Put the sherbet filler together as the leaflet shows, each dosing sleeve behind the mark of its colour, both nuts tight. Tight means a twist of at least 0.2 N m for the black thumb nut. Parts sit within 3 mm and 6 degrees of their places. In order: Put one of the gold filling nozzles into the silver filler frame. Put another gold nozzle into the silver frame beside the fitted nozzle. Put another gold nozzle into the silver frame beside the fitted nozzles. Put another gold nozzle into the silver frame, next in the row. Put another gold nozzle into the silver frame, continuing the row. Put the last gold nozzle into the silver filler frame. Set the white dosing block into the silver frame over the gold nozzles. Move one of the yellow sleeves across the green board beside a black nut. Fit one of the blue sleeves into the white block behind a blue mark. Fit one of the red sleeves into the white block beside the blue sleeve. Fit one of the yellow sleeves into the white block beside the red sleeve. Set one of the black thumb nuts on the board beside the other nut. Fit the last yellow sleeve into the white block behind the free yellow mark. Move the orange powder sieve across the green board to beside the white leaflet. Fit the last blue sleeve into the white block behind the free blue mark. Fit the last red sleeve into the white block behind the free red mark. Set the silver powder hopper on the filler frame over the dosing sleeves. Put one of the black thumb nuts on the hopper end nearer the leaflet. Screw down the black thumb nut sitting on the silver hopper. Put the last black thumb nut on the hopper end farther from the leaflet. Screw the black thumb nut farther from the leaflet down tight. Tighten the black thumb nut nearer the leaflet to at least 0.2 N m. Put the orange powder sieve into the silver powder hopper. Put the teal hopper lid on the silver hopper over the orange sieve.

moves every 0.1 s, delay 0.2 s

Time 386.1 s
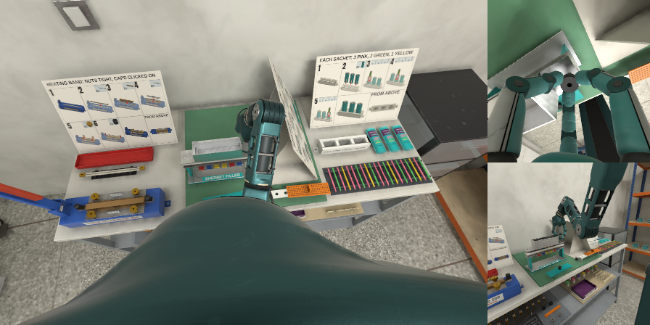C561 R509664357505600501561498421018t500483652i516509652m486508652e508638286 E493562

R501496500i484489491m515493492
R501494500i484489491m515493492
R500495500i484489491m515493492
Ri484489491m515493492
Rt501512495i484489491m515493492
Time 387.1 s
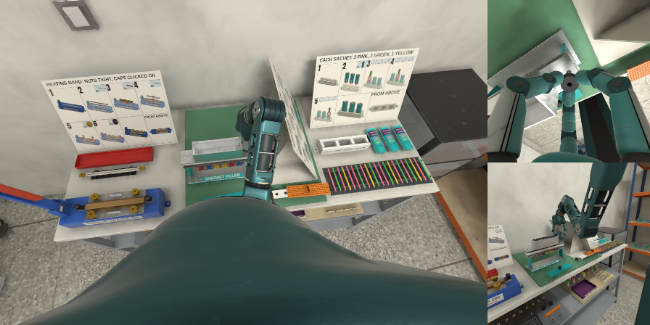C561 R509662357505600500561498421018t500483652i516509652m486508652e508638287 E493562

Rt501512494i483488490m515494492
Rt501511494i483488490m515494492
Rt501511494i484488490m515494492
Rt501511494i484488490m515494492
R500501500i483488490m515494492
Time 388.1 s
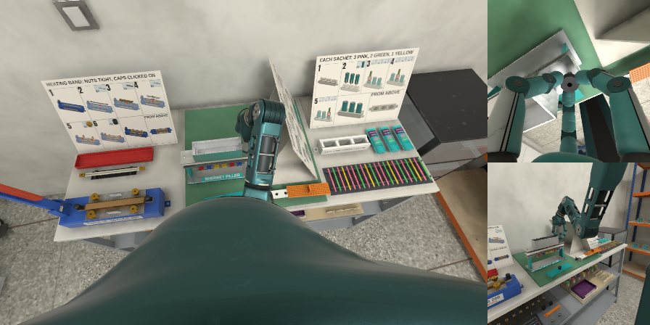C561 R509664357504600501561498421018t500483652i516509652m486508652e508638286 E493562

R501502500t501511495i484488491m515494492
R501501500t501511495i484488491m515494492
R500501499t501511495i484488491m515494492
R499500499t501512495i484488491m515494493
R499499500t501512495i484488491m515494493
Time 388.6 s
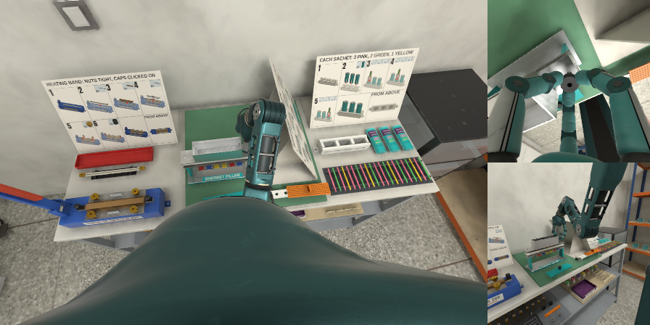C561 R509664357504600501561498421018t500483652i516509652m486508652e508638286 E493562

Rt501512495i484488491m515494493
R499499501t501511494i484488490m515494492
R500499502t501511494i483488490m515494492
R500500501t501511495i483488490m515494492
R500502500t501511495i484488490m515495492
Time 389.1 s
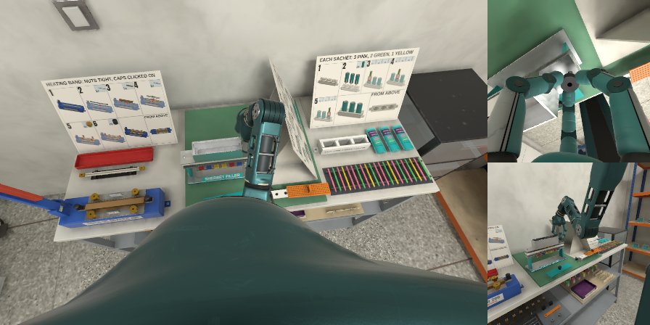C561 R509664357504600500561498421018t500483652i516509652m485508652e508638286 E493562

R500503500t501511495i484488490m515495492
Rt501512495i484488491m515495493
R500503500t501512495i484488491m515495493
Rt501512495i484488491m515495493
R501501500t501511495i484488491m515495493
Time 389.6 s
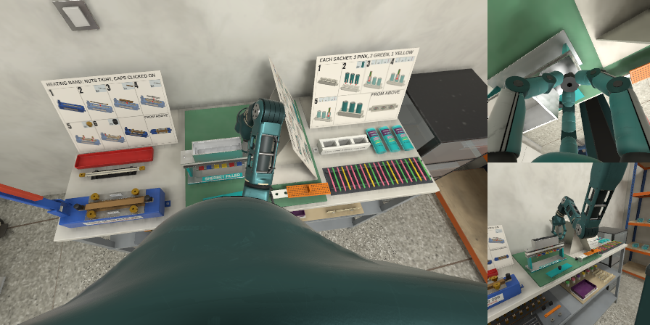C561 R509664357504600501561498421018t500483652i516509652m486508652e508638286 E493562

R502500500t501511495i484488491m515495493
R501501500t501511495i484488491m515495493
R500502500t501511495i484488491m515495493
R500503500t501511495i484488491m515495493
Rt501511495i484488491m515495493
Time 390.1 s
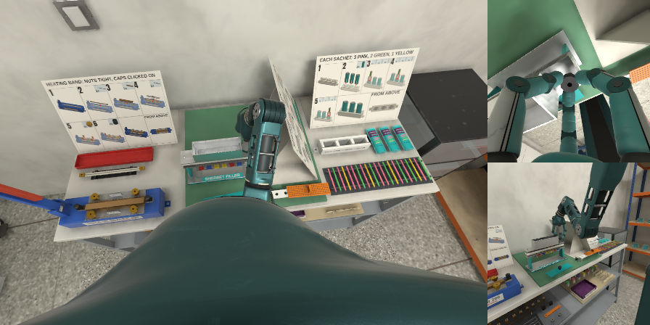C561 R509664357504600501561498421018t500483652i516509652m485508652e508638286 E493562

R501503499t501511495i484488491m515495493
R502502499t501511495i484488491m515495493
R502501499t501511495i484488491m515495493
R501501498t501512495i484488491m515495493
R501500497t501512495i484488491m515495493
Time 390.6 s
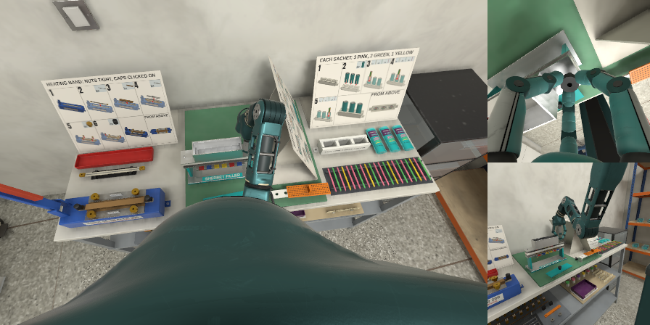C561 R509664357504600501561498421018t500483652i516509652m485508652e508638286 E493562

Rt501511495i484488491m515495493
R499499499t501512494i484488490m515495493
R498499499t501512494i483488490m515495493
Rt501512494i484488490m515496493
R500501500t501511494i484488490m515495492
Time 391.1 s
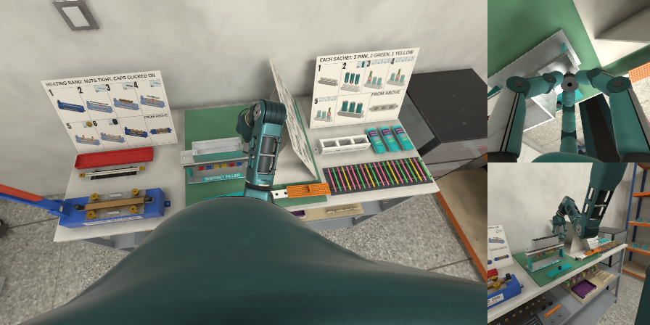C561 R509664356504600500561498421018t500483652i516509652m485508652e508639285 E493562

R500502500t501511494i484488490m515496492
R500503500t501511495i484488491m515496493
R500503500t501511495i484488490m515496493
R500503501t501511495i484488490m515496493
R499502501t501511495i484488490m515496493
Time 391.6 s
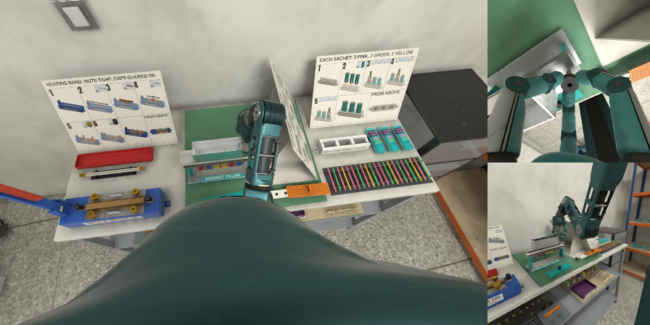C561 R509664356504600501561498421018t500483652i516509652m485508652e508639285 E493562

R498500501t501511495i484488491m515496493
R499501500t501511495i484488491m515496493
Rt501511495i484488491m514496494
R500502500t501511495i484488491m514496494
R500503500t501511495i484488491m515496494
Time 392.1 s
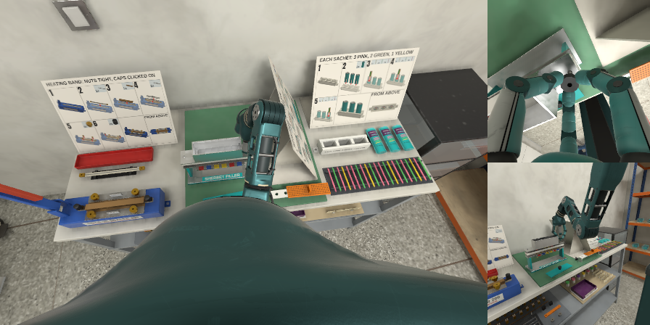C561 R509664356504600501561498421018t500483652i516509652m485508652e508639285 E493562

Rt501511495i484488491m515496493
R500502501t501511495i484488491m515496493
R499501502t501511495i484488491m515496493
R498501502t501511495i484488491m515496493
R499500503t501511495i484488491m515496493
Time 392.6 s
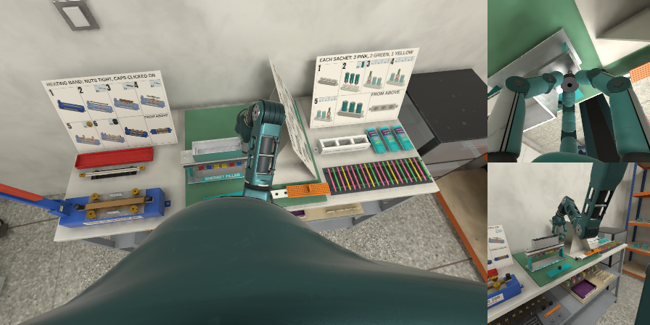C561 R509664357504600501561498421018t500483652i516509652m485508652e508639286 E493562

Rt501511495i484488491m515496493
Rt501511495i484488491m515496493
R500499501t501511495i484488490m515496493
R501499501t501511495i484488490m515496493
R502500501t501511495i484488490m515496493
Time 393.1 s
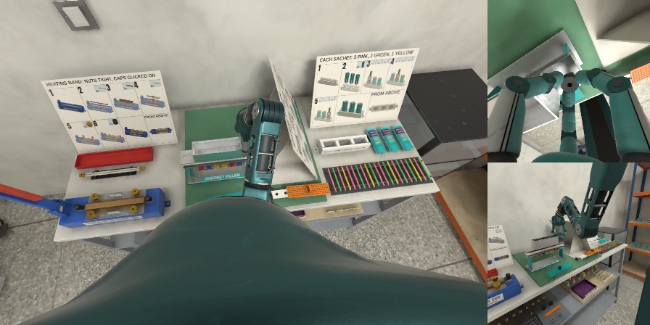C561 R508664357504600500561498421018t500483652i516509652m485508652e508638286 E493562

R501502500t501511495i484488490m515496493
R500502500t501511495i484488490m515496493
R500503500t501511495i484488491m515496493
R500503500t501511495i484488491m515496493
R499502499t501511495i484488491m515496493
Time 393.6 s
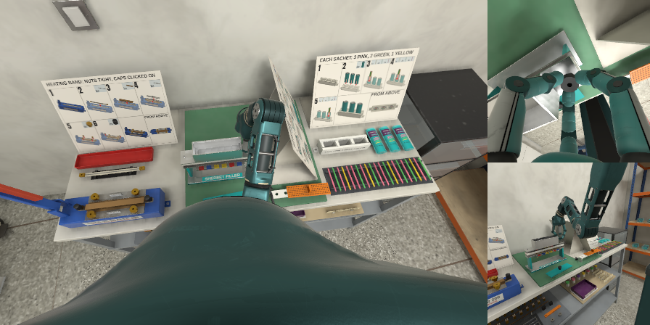C561 R509664358504600501561498421018t500483652i516509652m485508652e508638286 E493562

R500501499t501511495i484488491m515496493
R501500500t501511495i484488491m515497493
R502501500t501511495i484488491m515497493
R501500499t501511495i484488490m515497493
R502499499t501511495i484488490m515497493
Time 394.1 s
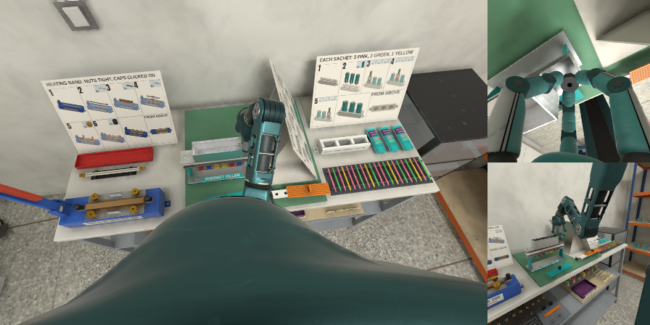C561 R509664357504600501561498421018t500483652i516509652m485508652e508638286 E493562

R501500499t501511495i484488490m514497493
R501499500t501511495i484488490m514497493
R501499499t501511495i484488490m514497493
Rt501511495i484488490m515497493
R500501500t501511495i484488491m514497494
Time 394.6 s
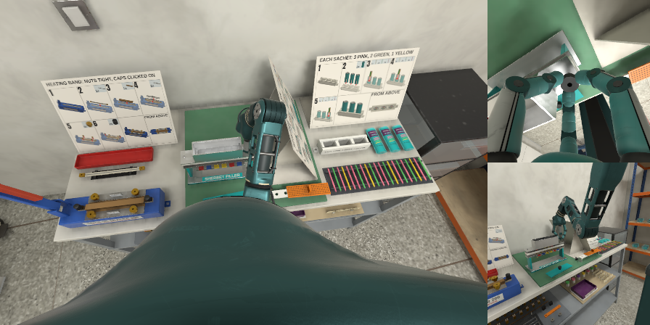C561 R510664357504600500561498421018t500483652i516509652m485508652e508638286 E493562

R500502500t501511495i484488491m514497494
R500503500t501511495i484488491m514497494
R500503500t501511495i484488490m515497494
R500503500t501511495i483488490m515497494
R500503500t501511495i483488490m515497493
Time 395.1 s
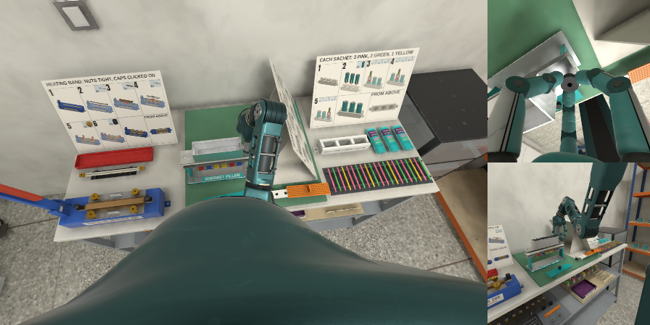C561 R510664357504600500561498421018t500483652i516509652m485508652e508638286 E493562

Rt501511495i483488490m515497493
R501502500t501511495i484488490m515497493
R501503500t501511495i484488490m515497493
R500503500t501511495i484488490m515497493
R500503500t501511495i484488491m515497493
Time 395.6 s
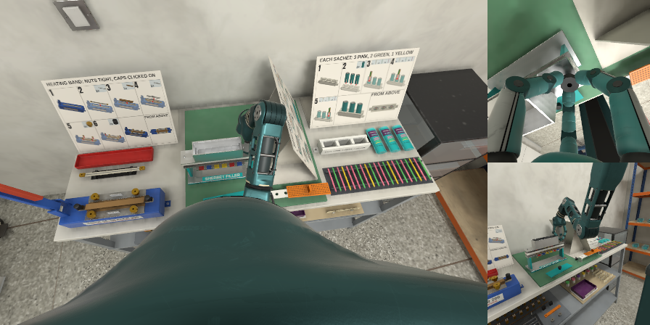C561 R510665357504600501561498421018t500483652i516509652m485509652e508639286 E493562

Rt501511495i484488491m515497493
Rt501511495i484488491m515497493
Rt501511495i484488490m515497493
Rt501511495i484488490m515497493
Rt501511495i484488490m515497493
R500500501500500500500t501511495i484488491m515497493
Rt501511495i484488491m515497493
Rt501511495i484488491m515497493
Rt501511495i484488490m515497493
Rt501510495i484488490m515497493
Rt501506497i491493495m509498496
Rt500501500i499499500m501500500
R500500501t500499500i501500500m499500500
R500499500t500498500i501501500m499501500
R500499500t500498500i501501500m498501500
R500499501t500497500i502501500
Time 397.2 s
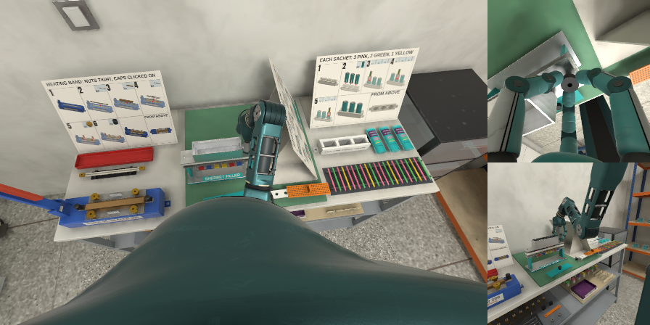C561 R510665357504600501561498421020t500483652i517510652m484509652e508639285 E493562

R500496501t500497500i503501500m497501500
R500491500i502501500
R500490499
R500494499t500499500m499501500
Rt500499500
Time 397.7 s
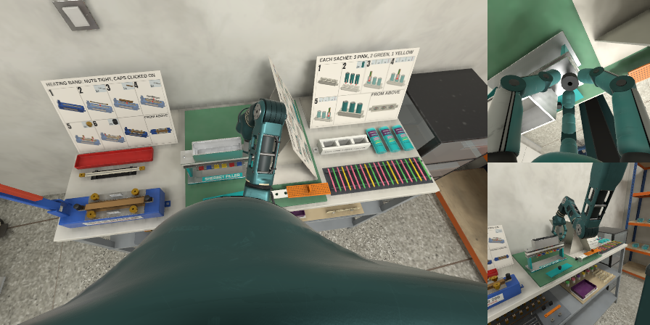C561 R510663357504600501561499421028t500478652i520511653m481511652e508638286 E493562

Rt500498500
hold
R500500500500497501500t500500501
R501500500501490505500
R502499500502482508500
R503499500502476511500
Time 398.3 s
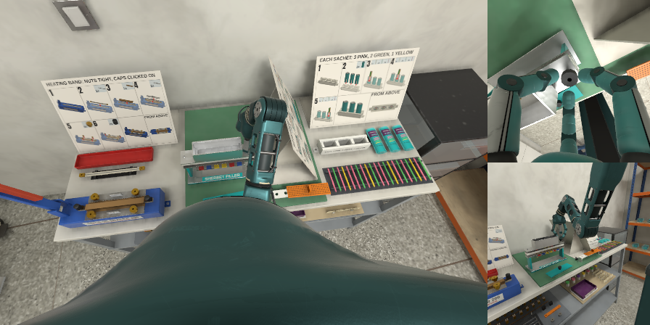C561 R510662357503600501562499422030t500476652i520512653m480511653e509638287 E493562

R502499500502474511500
R502499500502478510500
R501500500502486507500
R500500500501493504500
R500500500500498501500
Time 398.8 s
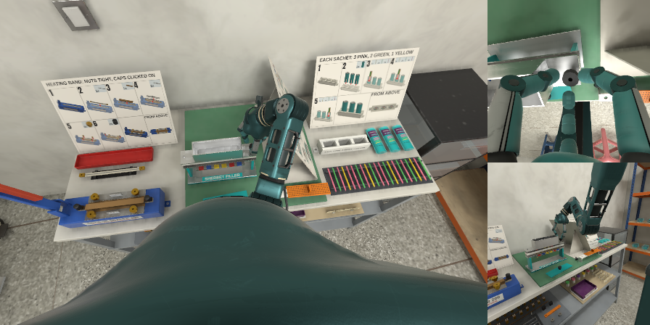C561 R510661357486599502586513450029t500477653i520512653m480512653e515635290 E493562

hold
hold
R500504499
R500508498499500500500
R500510498
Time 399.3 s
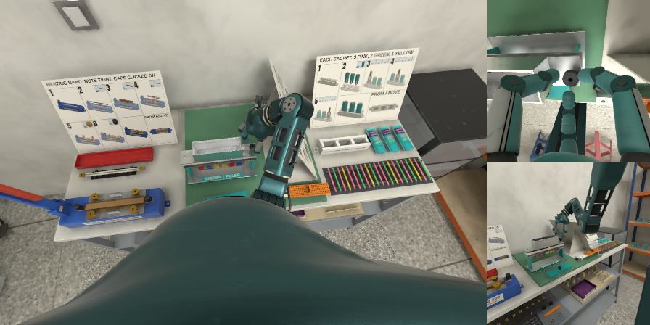C561 R510661357483598502588517456029t500477653i520512653m480512653e516635291 E493562

R500508500
R500505501
hold
hold
Rt500504500i497498500m503499500
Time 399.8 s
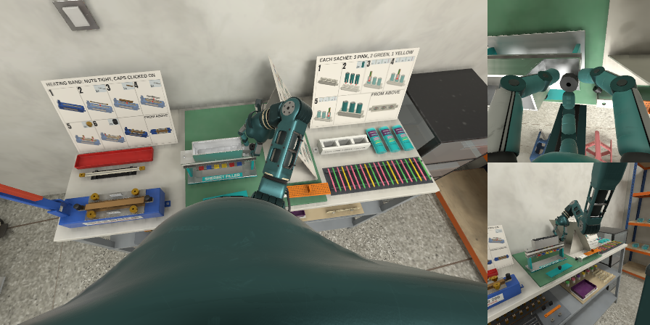C561 R510665357483598501588516456029t500477653i520512653m480512653e516635290 E493562

Rt500506500i495497500m504497500
hold
Rt500502499i499499499m501499499
R500500499t500507496i492495495m507496496
Rt500511494i487492492m512493493
Rt500513494i484491491m514492492
Rt500517491i479488487m519489488
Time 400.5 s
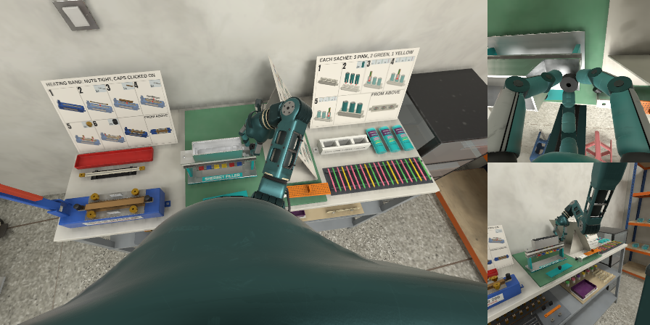C561 R510665357483598501588516456022t500481653i517510652m484509652e516635290 E493562

Rt500516492i480488488m518490489
Rt500518490i477487486m521488487
Rt500520489i475485484m523486485
R500499499500503500500t500523487i473484481m526485482
R500499498500520500500
R500499498500539499500t500522487
R499499497500550499500i474485482
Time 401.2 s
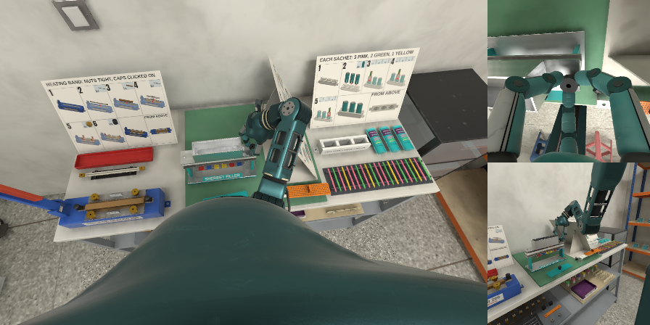C561 R510666357483598502588516455018t500483652i515509651m485509651e516635289 E493562

R499499497501549500500t500517492i480488488m520488488
R499499497501533500500t500506498i493496497m507496497
R500499498501511500500t500499500i501500500m499500500
R500499499500483500500
R501500499499461500500t500499499i501501499m498501499
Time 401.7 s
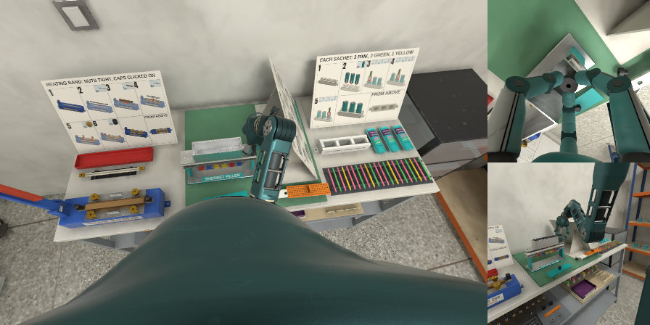C561 R510665357488599512538516409018t500483652i516509651m485509651e509642277 E493562

R501500500500449500500t500499499i501501499m498501500
R501499502500450501500t500501500i501501501m500500502
R500499502500468501500t500499500i502501501
R500499501500492501500i502501501m502499501
R500501499500519500500t500505498i494497498m506497497
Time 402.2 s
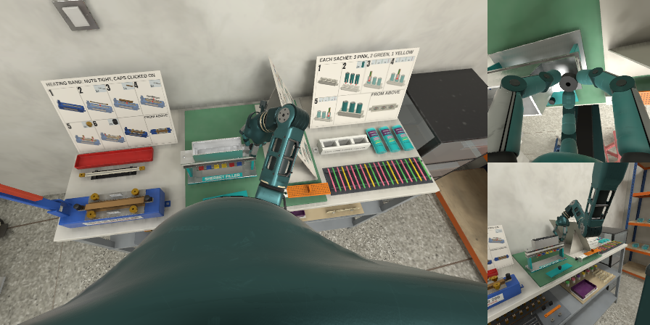C561 R510665356484599503583516447024t500480652i518510651m483510651e515637287 E493562

R499500498500540500500t500517492i480489489m519489488
R498500498500550500500t500526486i469482478m530483477
R499500499500549500500t500522488i475486483m525485482
R499499500501532500500t500507497i493496496m508495496
R499499500501510499500t500499500i503502501m498501501
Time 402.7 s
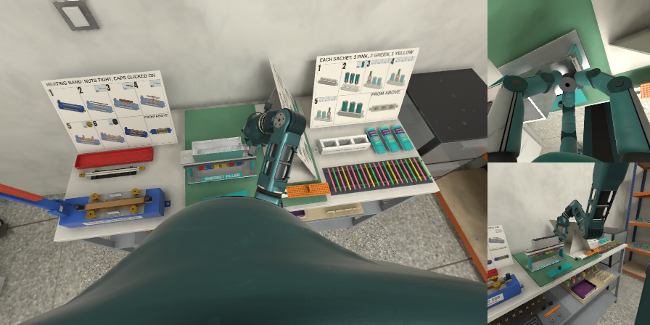C561 R510666356485599508560516421018t500482651i515509650m486508651e511640281 E493562

R500499501500482499500t500498500i504502501m497502501
R501499501500460500500t500498500i503502501m497502501
R502499502500449501500
R501499502500451501500t500499501i502501502m501499501
R500499501500468501500t500505498i495497498m506496497
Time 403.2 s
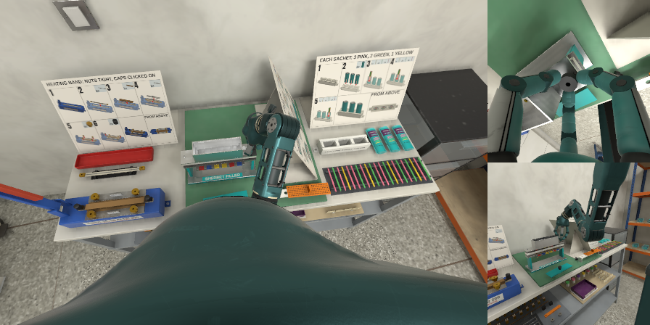C561 R510665357486599509559515421024t500479652i518511651m484509652e511640281 E493562

R500500500500492500500t500516493i481489490m520488489
R500501499500519500500t500526485i469482478m531482476
R499500499500540500500t500525485i470483477m533481474
R499500499500550500500t500520489i476486484m526485481
R499500499500549500500t500513494i485491491m517490490
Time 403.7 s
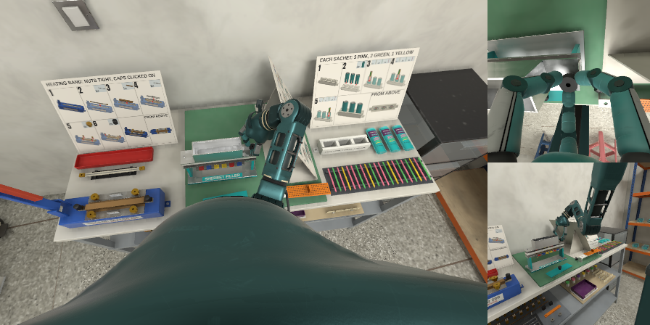C561 R510666356483599503583516447018t500482651i515509650m485508651e515637287 E493562

R500499499501532500500t500504498i495497497m506497497
R500499500501510500500t500499500i501500500m499500500
R501500501500482500500t500499500m499501500
R501500501499460500500
R501499501500449500500
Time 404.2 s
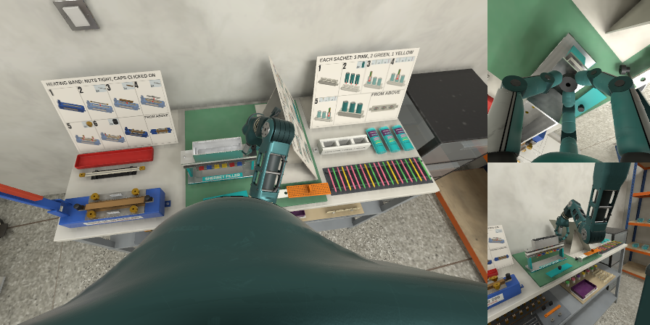C561 R510666357488598513536516408020t500481651i516509651m485509651e509642276 E493562

R500499502500450500500t500498501i503502502m500500501
R500499501500468501500t500503499i497498499m505497498
R500499500500491501500t500514494i483490491m518489490
R500500499500519500500t500525486i471483479m530482477
R500500499500540500500i472484479m530483477
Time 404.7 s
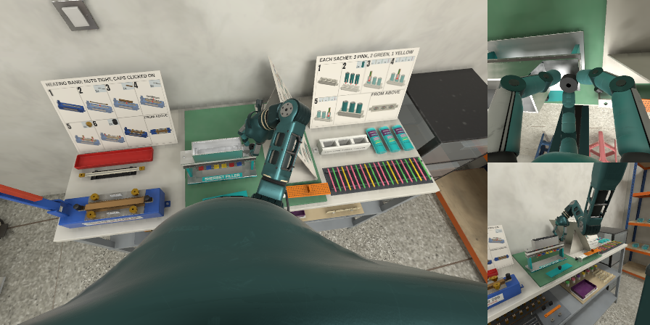C561 R510665357483599502588516455024t500479652i518510652m483510652e515636289 E493562

R500500498500550500500t500516492i479488487m522487485
R500500498500548500500t500512494i484491491m517490490
R500500499500532500500t500504498i494497497m506497497
R500499499500510500500t500499500i501500500m499500500
R501499499500483500500t500499500
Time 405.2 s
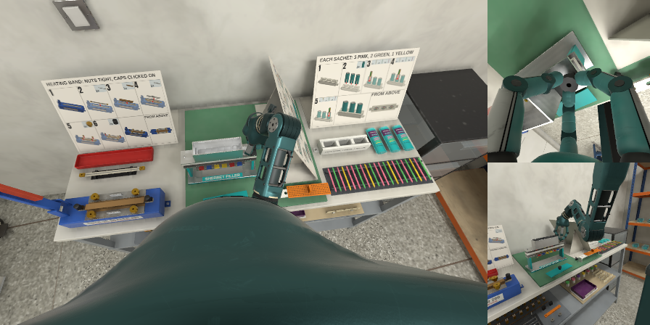C561 R510666357487599511546516413018t500483651i516509650m486508651e510641278 E493562

R501499500500461500500m499500500
R501500501500449500500
R501500502500450500500t500501500m502499499
R500500501500468501500t500510496i487493494m514492493
R500499500500491501500t500519490i476486485m525486483
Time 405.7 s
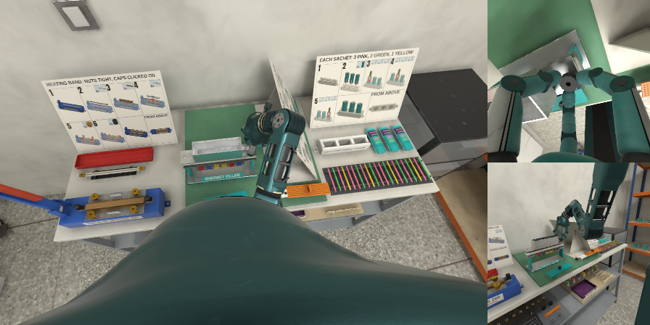C561 R510665357485599506572516433022t500480651i517510651m484509651e513639284 E493562

R500500498500519500500t500522488i474485482m528484480
R500500498500540500500t500517491i480488487m523487485
R499500497500550500500t500518491i479488487m524486484
R498500497500549500500t500514493i482490490m520488488
R498500498500533500500t500505498i494496497m507496497
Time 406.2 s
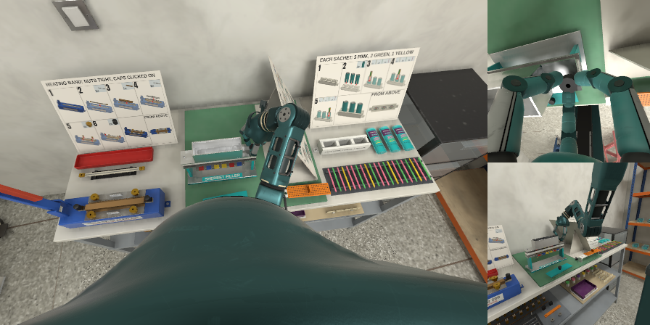C561 R510666356484599504579516441018t500482650i515509650m485508651e513638284 E493562

R499499498501511500500t500499500i501500500m499500500
R499499499500483500500
R500499500500461500500
R501499501500449500500
R501499502500450500500t500497501i503502502m500500501
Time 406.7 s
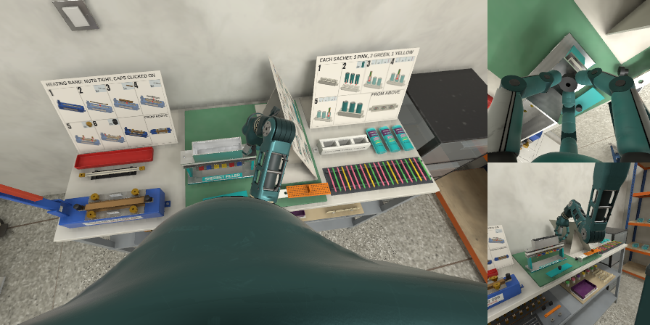C561 R510665356487599511545516412022t500480651i517510651m485509651e510642278 E493562

R500499502500469501500t500502499i497498499m504498498
R500500501500492501500t500514494i483490491m517490490
R500501499500519500500t500525487i470483480m529483479
R500500498500539499500t500523487i472484479m529483478
R499500497500550500500t500516492i479488487m522487486
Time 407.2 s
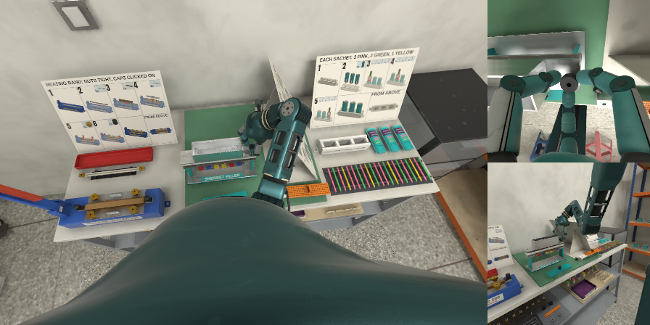C561 R510665356483598502588516455020t500481651i517510651m485509651e515636289 E493562

R499500498500549500500t500518490i477487485m525486483
R499500498501532500500t500521488i474485482m528484480
R499500499501513500500t500524485i471483478m531482476
R499500499500503500500
Rm530483476
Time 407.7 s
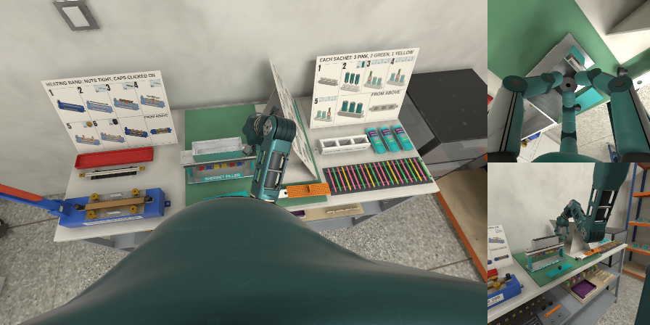C561 R510666357488599512538516409018t500482651i515509650m486508650e509642277 E493562

hold
Rt500518490i477487485m524486484
R500500498t500506497i492495496m509495496
R500500498500498500500t500499500i500500501m500500501
R500500498500480500500t500499500i501500500m499500500
R500500499500461500500
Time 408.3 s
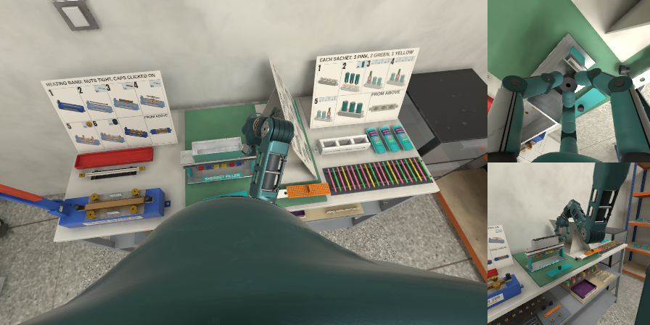C561 R510666356489599513536516408018t500482650i515509650m486508651e509642276 E493562

R501500501500449501500
R501499502500451501500t500498501i503501501m500500501
R501499501500468501500t500503499i496498499m504498499
R500500500500491500500t500514494i482490491m518490490
R500501499500519500500t500524487i470483479m529483478
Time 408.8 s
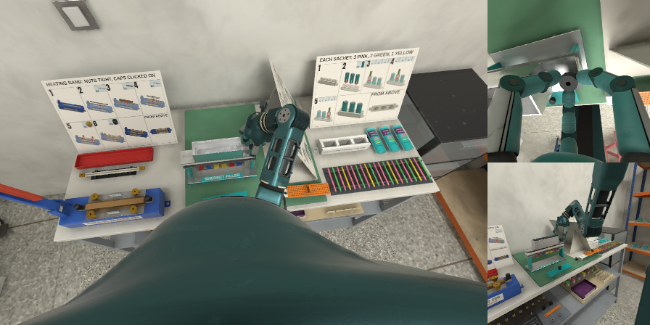C561 R510666356483599504583516447023t500479651i518510651m485509651e514637287 E493562

R499500499500540500500t500519490i476486484m524486483
R499500498500550500500t500517491i480488487m521488486
R499499499500549500500t500514493i484491490m517490489
R499499499500532500500t500505498i494497497m506497497
R500499500501510499500t500499500i501500500m499500500
